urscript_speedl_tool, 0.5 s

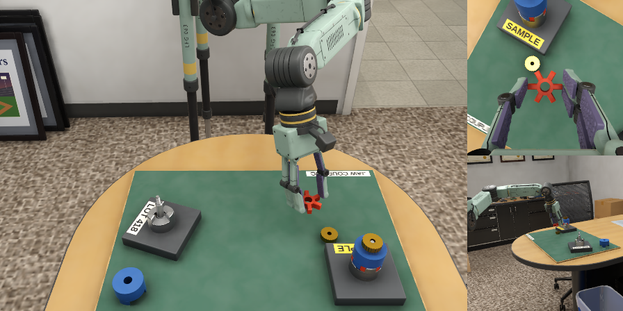R 138 563 557, 18 93 -31, -87 0 -49, 51. Base. Camera 674, -1 64 77, 100 1 0

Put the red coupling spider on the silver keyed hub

speedl(in_tool([-0.083, 0.203, -0.091, -0.11, 0.00, 0.25]), a=5)
rq_move(168)
set_base([0.000, 0.000, 0.000])
